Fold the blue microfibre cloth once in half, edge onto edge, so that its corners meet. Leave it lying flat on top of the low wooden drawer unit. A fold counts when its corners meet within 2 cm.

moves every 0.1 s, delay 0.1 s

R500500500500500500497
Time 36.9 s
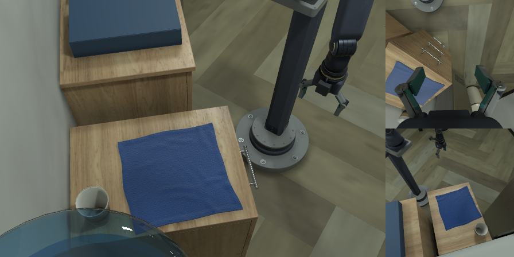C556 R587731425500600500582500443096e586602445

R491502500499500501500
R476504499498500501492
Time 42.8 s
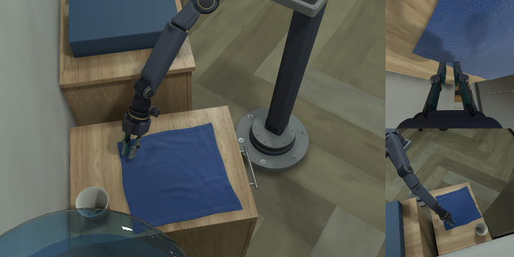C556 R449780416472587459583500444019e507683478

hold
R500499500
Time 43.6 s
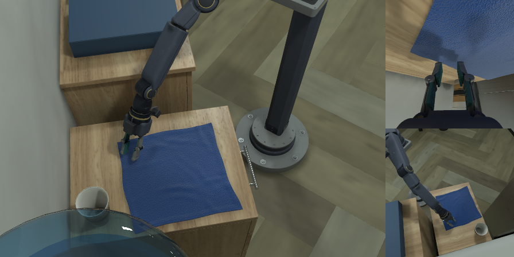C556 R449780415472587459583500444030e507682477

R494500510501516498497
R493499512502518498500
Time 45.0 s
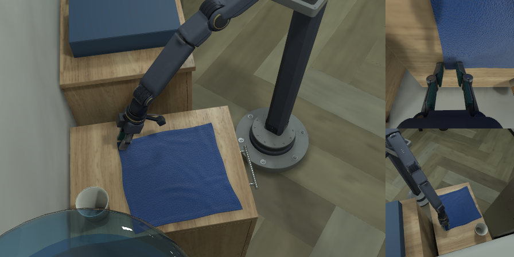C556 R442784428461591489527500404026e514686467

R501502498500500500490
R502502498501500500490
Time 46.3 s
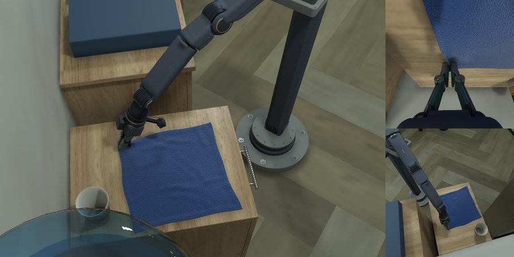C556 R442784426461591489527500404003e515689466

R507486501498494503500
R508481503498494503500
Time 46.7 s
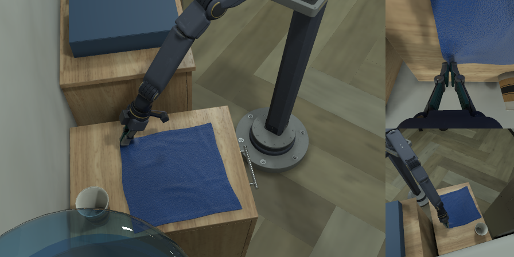C556 R445778427458589483534498406003e511674464

R525469508495488507500
R533469511495487507500
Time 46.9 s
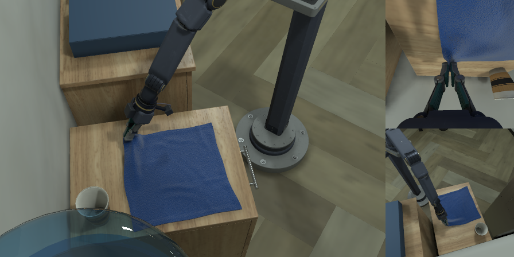C556 R449772428455586476542496409003e511664461

R539473513495486507500
R543480513495486507500
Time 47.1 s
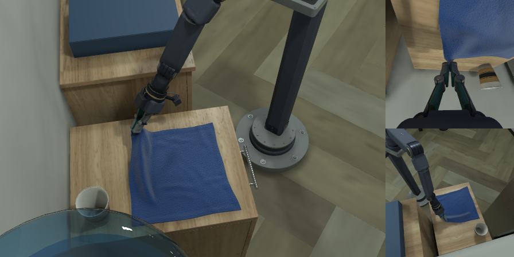C556 R457765431453582468551495414003e514653455

R545487513494486508500
R547494514494486508500
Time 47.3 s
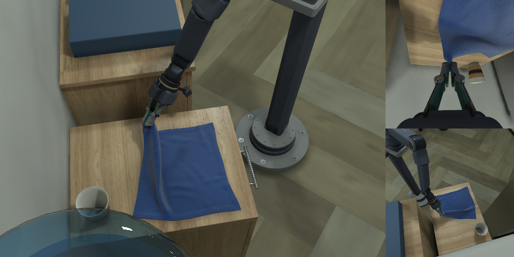C556 R467761434452578460560495420003e518647451

R548501515494486508500
R548509514494486508500
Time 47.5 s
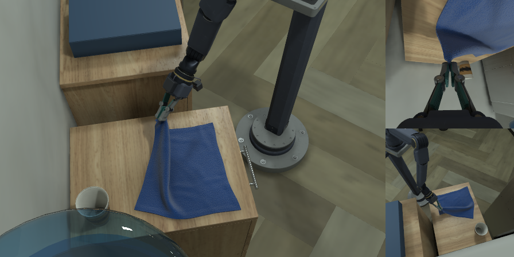C556 R477760438452573451568496427003e521647448

R547516513494485508500
R543522512495486507500
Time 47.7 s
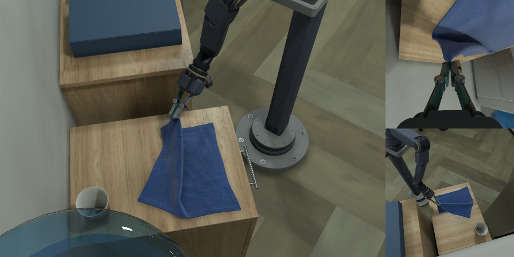C556 R487762441453568443575497434003e522652447

R538527511495487507500
R530527509496491505500
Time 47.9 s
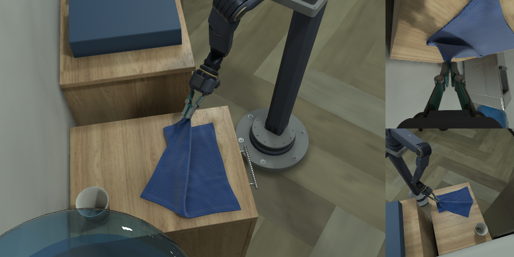C556 R497767443456563436582499442003e522661447

R523525507e506535503
R518524505e507527501
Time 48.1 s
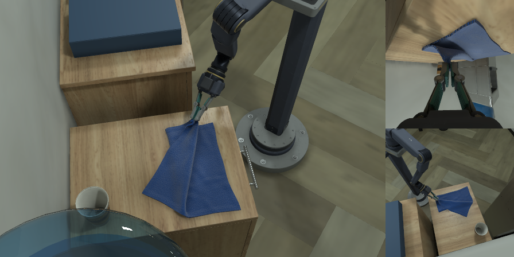C556 R502773445457560432585500447003e522671448

R514522504
R508514503
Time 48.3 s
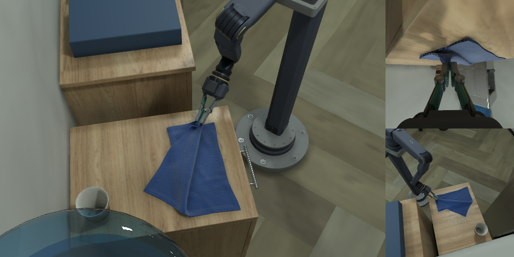C556 R505777446458560432585500447003e524678448

hold
R500501500
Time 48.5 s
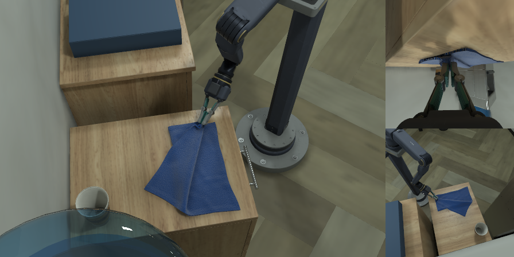C556 R507780447457560432585500447003e524681449

hold
R500500500500499500511
hold
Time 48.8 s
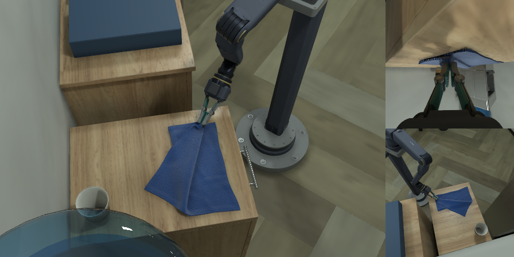C556 R507780447458560432585500447003e524681449

R500500500500500500500
hold
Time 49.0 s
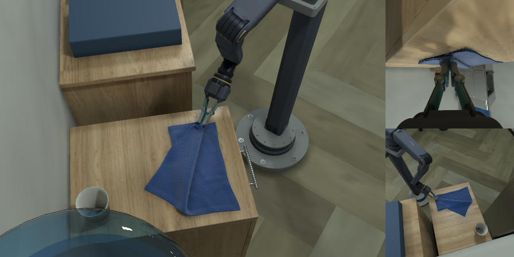C556 R507780447458560432585500448003e524681449

hold
hold
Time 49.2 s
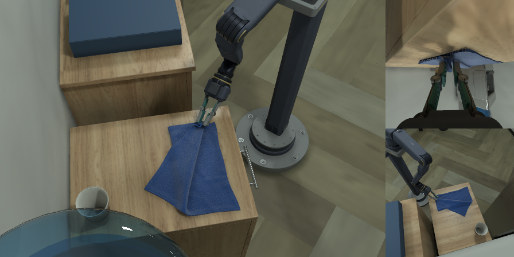C556 R507780447458560432585500447014e524681449

R500500500500500500510
hold
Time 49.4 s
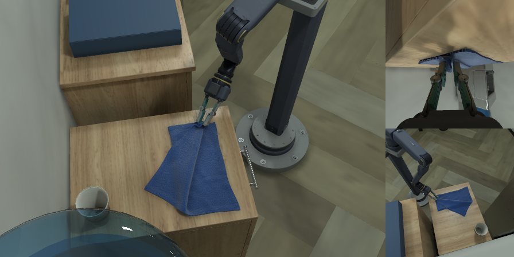C556 R507780447458560432585500447014e524681449

hold
hold
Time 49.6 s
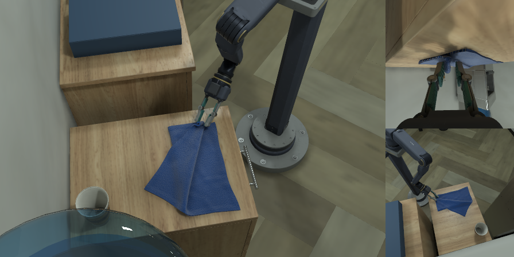C556 R507780447458560432585500447024e524681449

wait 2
R500498500
R503489503
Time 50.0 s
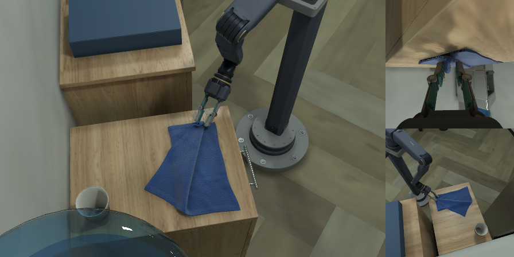C556 R507780447458560432585500447024e524681449

R505477506
R500472500503500498500
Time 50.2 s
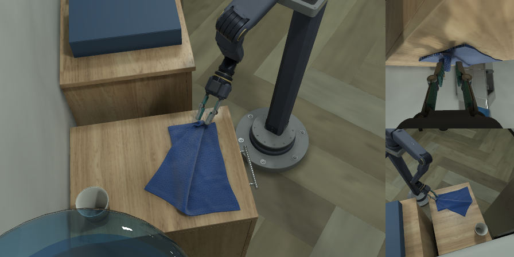C556 R508777448458560432585500447024e524680449

R492471489505500497500
R483474477507499495500
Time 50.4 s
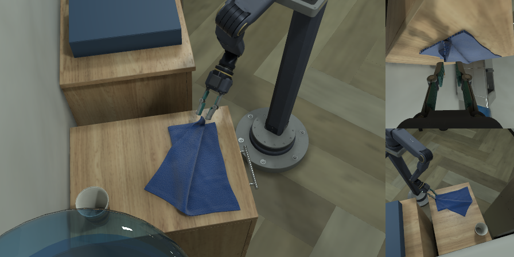C556 R508771447459563434585500447024e524673447

R477479469509499494500
R473486464509500495500
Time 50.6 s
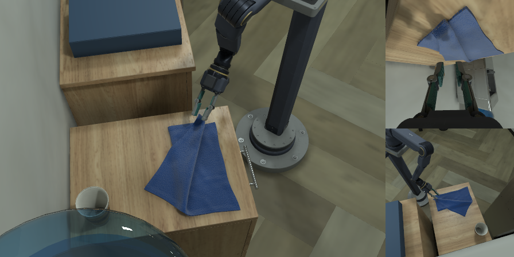C556 R503765441462568438585499448024e525662444

R472492463508500496500e511469492
R472496462507500496500e508480496
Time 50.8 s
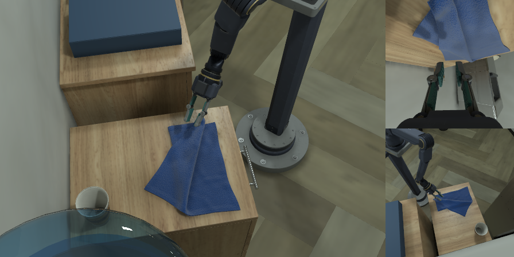C556 R497763433465574442585500448024e527652442

R472500462507500496500e502487500
R472501462507500496500e497493504
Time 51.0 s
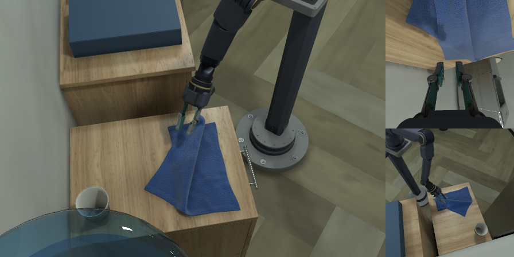C556 R493762427467577445585500448024e529648441

R472502463507500496500e491498508
R473503464507499495500e484503513
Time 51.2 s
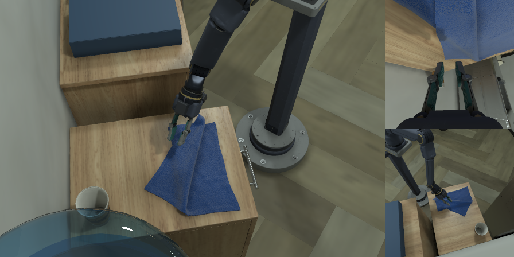C556 R485763416470581450586500448024e528646442

R476505467507499495500e475509522
R480506475505500497500e472513527
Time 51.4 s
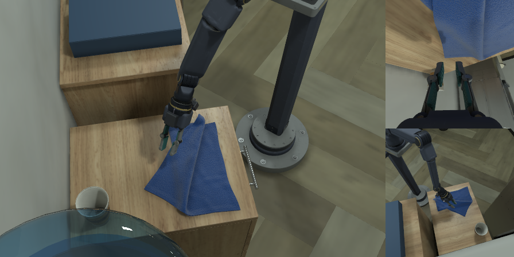C556 R479764408474585455586499449024e525647445

R487508484503500499500e473517529
R492509488e469524539
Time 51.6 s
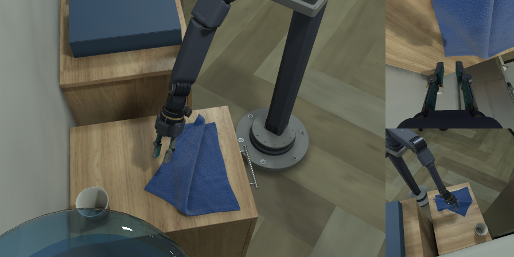C556 R476765404475587457586500449024e518650451

R490506488500500500500e471530543
R487504488500500500500e481533533
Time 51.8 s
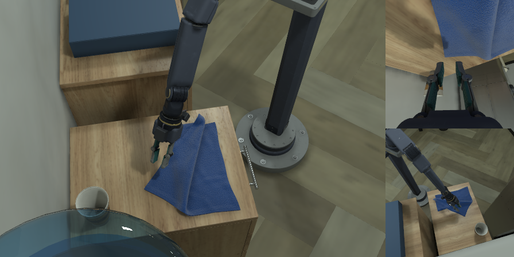C556 R474767401476588459586500449024e512655459

R489507488501500499500e493532518
R490512486501500499500e502537505
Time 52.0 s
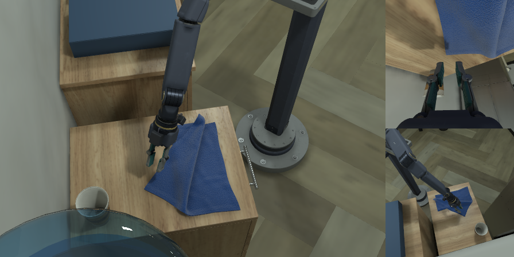C556 R471768398475588459586500449024e507662466

R490516485501500499500
R493513491501500499500
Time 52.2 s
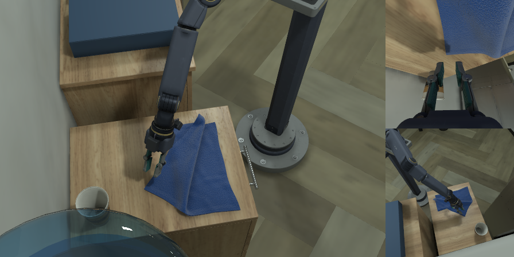C556 R469770395476589460586500449024e508670468

hold
hold
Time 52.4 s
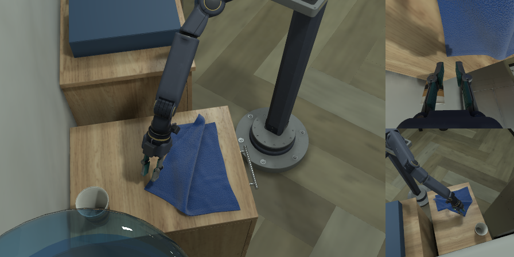C556 R467773393477589461586500448024e510677467

hold
hold
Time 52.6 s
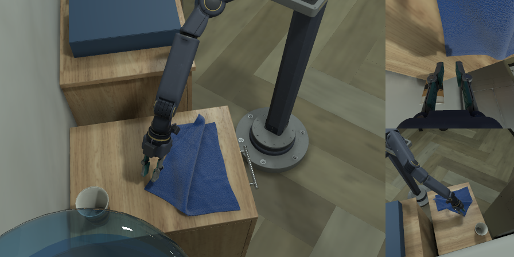C556 R467773393477589461586500449024e510677467

R500508499500499500500
R499515498499498500500
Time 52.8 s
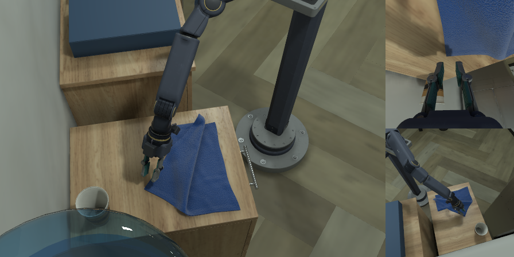C556 R467774393477589461586500449024e510677467

R500518498499498501500
R499517498499498501500
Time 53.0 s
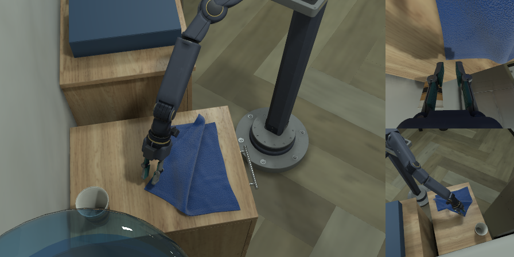C556 R467777393478589460587499450024e512682466

R499517497
R499516498500499500492
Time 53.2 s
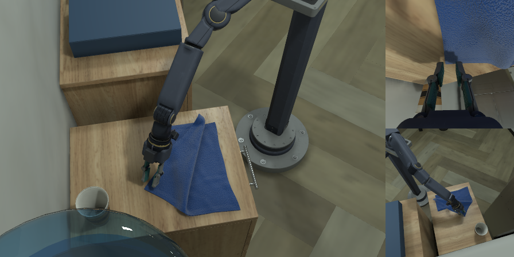C556 R467781392478589459587500452024e514687465

R501510499
R502504499500499501490
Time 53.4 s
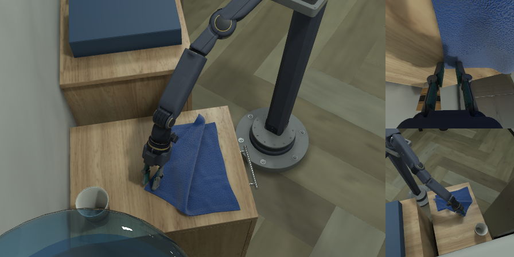C556 R467784392478589459588500452024e519692463

R503502499
R504502499500500500500
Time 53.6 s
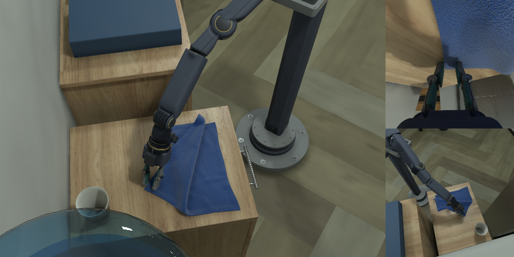C556 R467784391478588459588500453024e519693463

R504503499
R504502499
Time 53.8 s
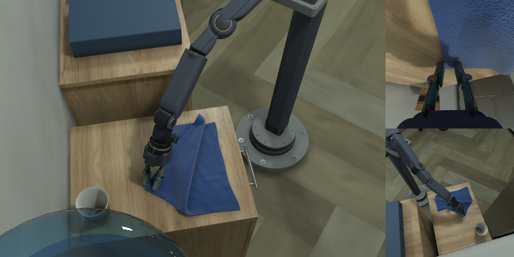C556 R467784391478588459588500453022e519692463

R504502499500500500490
R503503499500500500493
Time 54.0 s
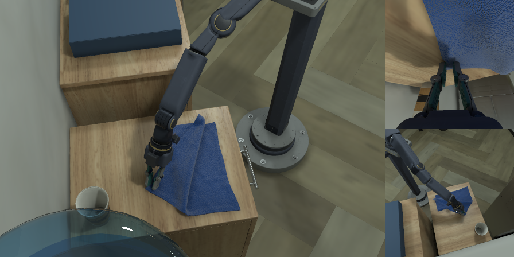C556 R468784391478588459588500453013e518692463

R502502500500500500495
hold
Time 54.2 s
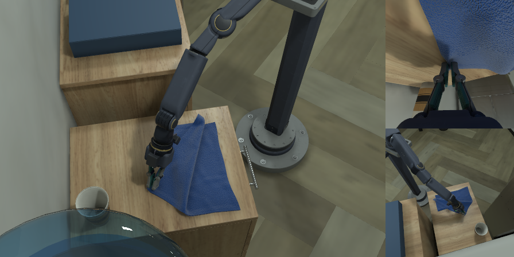C556 R468784390478588458588499453005e518692463

hold
R501502500
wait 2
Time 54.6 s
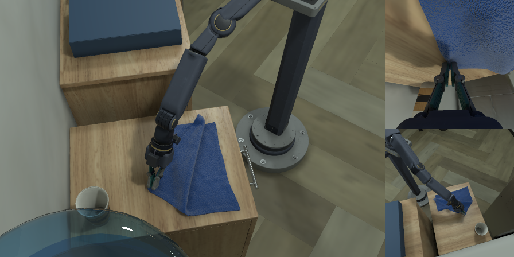C556 R468784391478588458588500453004e518692463

R505490500502497505500
R509479503504494509500
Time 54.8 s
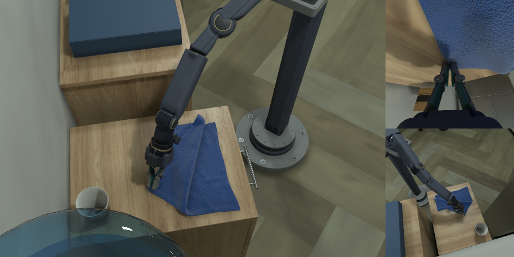C556 R469784390477588459588501453004e518692463

R511477507505493510500e486445489
R513479506505493510500e500448479
